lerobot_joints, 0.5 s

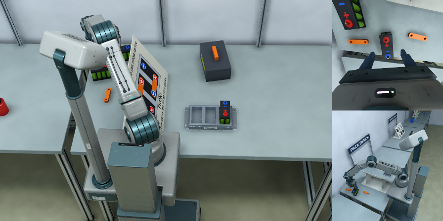R joints -31 50 -2 77 2 53 103, 596 306 130, 0 0 -100, -96 -27 0, 75. Torso joints 614. Base. Camera -894 -258 1660, 61 10 -79, 10 -99 -5
{"j1.pos": -30.7, "j2.pos": 49.5, "j3.pos": -1.6, "j4.pos": 77.1, "j5.pos": 1.5, "j6.pos": 53.4, "j7.pos": 103.0, "grip.pos": 68, "t1.pos": 613.9, "forward.pos": 0.0, "left.pos": 0.0, "turn_left.pos": 0.0}

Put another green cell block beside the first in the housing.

{"j1.pos": -30.7, "j2.pos": 52.0, "j3.pos": -1.6, "j4.pos": 77.1, "j5.pos": 1.6, "j6.pos": 51.1, "j7.pos": 102.6, "grip.pos": 56, "t1.pos": 613.9, "forward.pos": 0.0, "left.pos": 0.0, "turn_left.pos": 0.0}
